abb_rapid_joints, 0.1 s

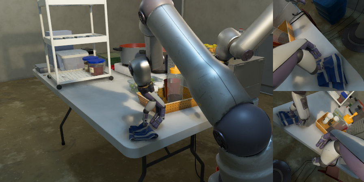R joints -37 37 120 -67 23 73, 448 50 135, -20 -8 -98, 90 39 -21, 44, tips 16 21 137, 25 81 138, 5 81 137, -15 82 134. L joints 3 40 100 -5 35 -73, 492 278 32, -10 32 -94, -27 90 33, 35, tips 16 -26 137, 25 -77 138, 6 -78 138, -14 -78 134. Camera -368 519 481, 93 -20 -32, -22 -98 -3
T_ROB_R: MoveAbsJ [-37.2,37.3,120.4,-66.8,22.7,72.7], vmax, fine, tool0;
T_ROB_R: g_MoveTo 43.7;
T_ROB_R: Set_thumb [16.4,21.1,136.7];
T_ROB_R: Set_index [25.2,81.3,138.0];
T_ROB_R: Set_middle [5.5,81.3,137.5];
T_ROB_R: Set_ring [-14.5,81.9,133.9];
T_ROB_L: MoveAbsJ [3.2,40.3,99.8,-5.1,34.8,-73.2], vmax, fine, tool0;
T_ROB_L: g_MoveTo 34.8;
T_ROB_L: Set_thumb [16.5,-25.9,137.1];
T_ROB_L: Set_index [24.8,-77.0,137.9];
T_ROB_L: Set_middle [5.5,-77.6,137.5];
T_ROB_L: Set_ring [-14.2,-77.6,134.1];

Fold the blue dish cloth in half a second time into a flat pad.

T_ROB_R: Set_thumb [16.1,20.8,136.5];
T_ROB_R: Set_index [24.7,81.4,137.9];
T_ROB_R: Set_middle [5.5,81.4,137.5];
T_ROB_R: Set_ring [-14.1,81.9,133.8];
T_ROB_L: MoveAbsJ [2.5,38.6,99.4,-4.9,37.0,-72.8], vmax, fine, tool0;
T_ROB_L: Set_thumb [16.7,-25.7,136.2];
T_ROB_L: Set_index [24.7,-77.1,137.9];
T_ROB_L: Set_middle [5.5,-77.7,137.6];
T_ROB_L: Set_ring [-14.5,-77.6,134.0];
